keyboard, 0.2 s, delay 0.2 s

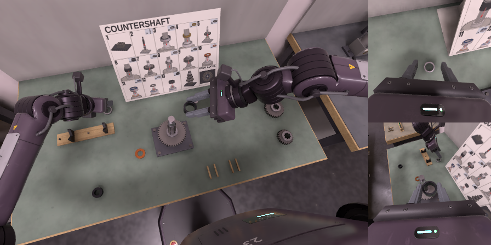R 43 473 224, -76 64 4, 5 0 100, 37. L -291 655 322, 3 87 50, 100 0 -5, 60. Base. Camera 1577, 4 94 35, 100 -5 0

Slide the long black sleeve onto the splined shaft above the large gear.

R> a20 f3 s8 x10
